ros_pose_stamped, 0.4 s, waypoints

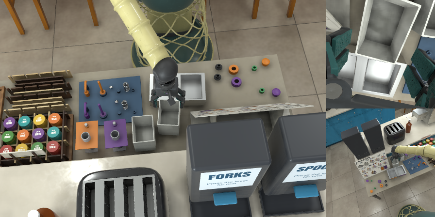R 819 -32 949, 1 0 -100, -12 -99 -1, 91. Camera 1534 -13 2289, -46 -3 -89, 5 100 -5
pose: {position: {x: 0.8194, y: -0.0320, z: 0.9493}, orientation: {x: -0.998, y: 0.058, z: -0.005, w: 0.002}}
gripper: {position: 0.0911}

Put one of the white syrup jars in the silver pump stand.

pose: {position: {x: 0.8178, y: -0.0326, z: 0.8890}, orientation: {x: -0.998, y: 0.058, z: -0.004, w: 0.002}}
